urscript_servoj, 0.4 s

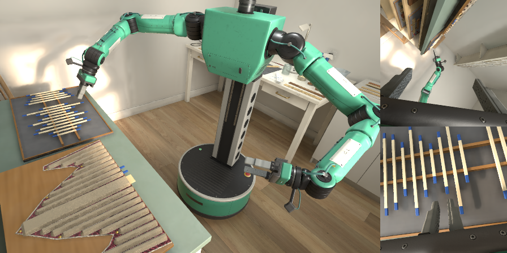R joints 69 75 -85 98 60 -54 49, 625 -535 81, 48 -13 -87, -27 -96 0, 15. L joints 24 65 -40 88 -21 60 -158, 566 336 127, 26 -96 -8, 57 8 82, 110. Torso joints 654. Base. Camera 1116 455 628, -69 -45 -57, -59 80 8
servoj([1.2128, 1.3150, -1.4791, 1.7108, 1.0475, -0.9410, 0.8490]) # right
rq_move(221) # right
servoj([0.4215, 1.1386, -0.6925, 1.5441, -0.3622, 1.0536, -2.7553]) # left
rq_move(0) # left
set_torso([0.654])
set_base([0.000, 0.000, 0.0000])

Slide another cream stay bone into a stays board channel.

servoj([1.1558, 1.4195, -1.4619, 1.5812, 1.2041, -0.8084, 0.6042]) # right
set_base([0.000, 0.000, -0.0002])
